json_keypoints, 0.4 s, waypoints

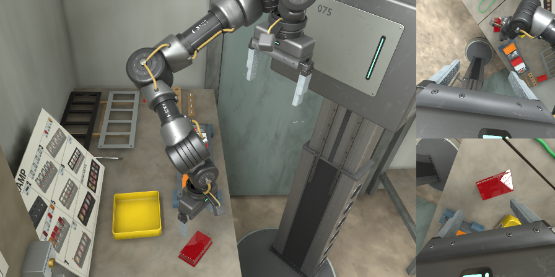R 420 -131 90, -1 0 -100, 99 11 -1, 105. L 314 -39 541, 0 0 -100, 0 -100 0, 110. Base. Camera 890 315 967, -55 -51 -66, -71 70 6
{"right": {"points": [421.6, -130.9, 209.6, 358.5, -138.1, 90.3, 482.2, -124.1, 89.0]}, "left": {"points": [314.4, -39.1, 661.3, 314.4, -104.0, 541.2, 314.4, 26.0, 541.3]}, "base": [0.0, 0.0, 0.000]}

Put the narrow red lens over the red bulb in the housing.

{"right": {"points": [448.6, -102.6, 208.2, 387.4, -115.9, 88.4, 509.1, -89.4, 88.1]}, "left": {"points": [314.2, -39.7, 661.2, 314.2, -104.6, 541.2, 314.1, 25.4, 541.2]}, "base": [0.0, -0.1, 0.000]}
